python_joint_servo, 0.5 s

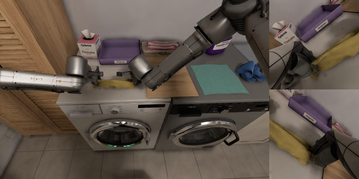R joints 104 30 -126 110 42 -52 129, 641 -4 21, 1 0 -100, 100 1 1, 0, tips 18 48 132, 25 63 135, 6 59 134, -11 57 131. L joints 70 63 -92 119 32 -62 93, 642 211 20, 0 0 -100, -100 0 0, 0, tips 18 -47 133, 25 -62 136, 6 -59 135, -11 -54 132. Torso joints 702. Base. Head 0 49. Camera 134 1 548, 66 0 -76, 0 -100 0
right.servo_j([1.815, 0.528, -2.193, 1.918, 0.732, -0.911, 2.247])
right.gripper.move(0.000)
right.move_thumb(0.018, 0.048, 0.132)
right.move_index(0.025, 0.063, 0.135)
right.move_middle(0.006, 0.059, 0.134)
right.move_ring(-0.011, 0.057, 0.131)
left.servo_j([1.216, 1.092, -1.610, 2.071, 0.566, -1.076, 1.621])
left.gripper.move(0.000)
left.move_thumb(0.018, -0.047, 0.133)
left.move_index(0.025, -0.062, 0.136)
left.move_middle(0.006, -0.059, 0.135)
left.move_ring(-0.011, -0.054, 0.132)
torso.move(0.702)
base.move(0.000, 0.000, 0.000)
head.move(0.000, 0.851)

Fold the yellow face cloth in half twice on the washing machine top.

right.servo_j([1.801, 0.522, -2.193, 1.907, 0.723, -0.912, 2.248])
right.move_thumb(0.018, 0.060, 0.127)
right.move_index(0.023, 0.052, 0.131)
right.move_middle(0.007, 0.057, 0.133)
left.servo_j([1.206, 1.084, -1.611, 2.059, 0.557, -1.071, 1.623])
left.move_thumb(0.019, -0.061, 0.127)
left.move_index(0.023, -0.049, 0.131)
left.move_middle(0.006, -0.054, 0.133)
